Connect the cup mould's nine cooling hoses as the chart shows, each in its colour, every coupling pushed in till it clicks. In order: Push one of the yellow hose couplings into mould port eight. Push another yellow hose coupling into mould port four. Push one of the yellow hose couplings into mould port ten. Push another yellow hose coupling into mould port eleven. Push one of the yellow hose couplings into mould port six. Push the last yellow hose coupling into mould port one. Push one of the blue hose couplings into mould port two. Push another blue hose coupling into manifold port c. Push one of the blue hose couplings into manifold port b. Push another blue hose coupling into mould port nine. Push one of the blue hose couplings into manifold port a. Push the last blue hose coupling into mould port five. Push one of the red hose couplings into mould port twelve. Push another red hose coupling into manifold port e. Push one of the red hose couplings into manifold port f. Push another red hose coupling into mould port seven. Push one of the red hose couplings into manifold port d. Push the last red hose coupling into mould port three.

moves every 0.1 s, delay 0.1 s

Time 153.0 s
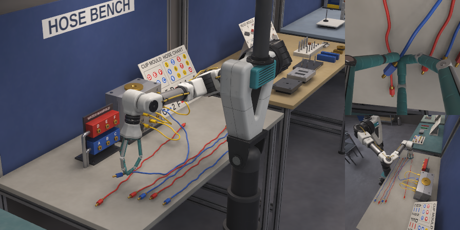C523 R457768737487598483552492415000t500488698i501501699m496501696e545699801

R511494547501527501500
R511494547501527502500
R511494547501526503500
R511494547501526503500
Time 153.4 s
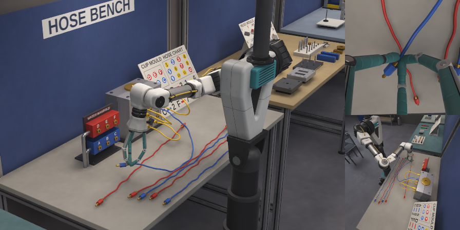C523 R460767753481598488526493404000t500488698i501501699m496501696e555700806

R511494547500526503500
R511494547499527503500
R511495547499527504500
R510494546498527505500
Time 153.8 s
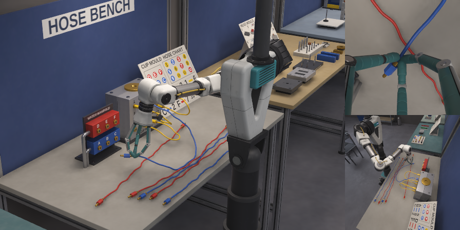C523 R463765766476597493503493400000t500488698i501501699m496501696e562700810

R508495545498527505500
R504497543498526505500e525498508
R499498541498526504500
R491502536499525503500
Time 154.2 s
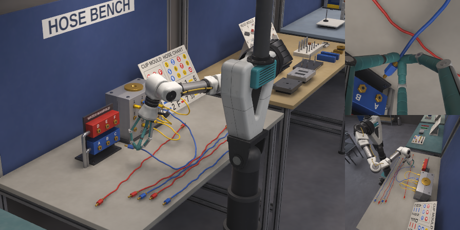C523 R465764782470595499472490405000t500488698i501501700m496501696e573700813

R484503530499524502500m544475469
R481505522500520502500t500536482i455473467m537479476
R482504515500516501500t500529488i463478476m529484484
R488503509t500522492i471483483m520489490
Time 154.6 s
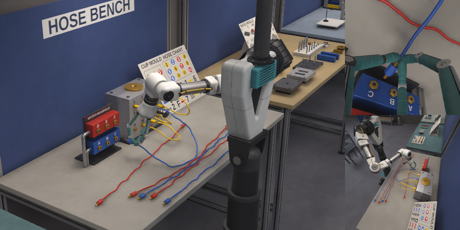C523 R460765792468595505450488414000t500488698i502502700m497502696e571701812

Rt500520493i473484485m518490492
hold
hold
hold
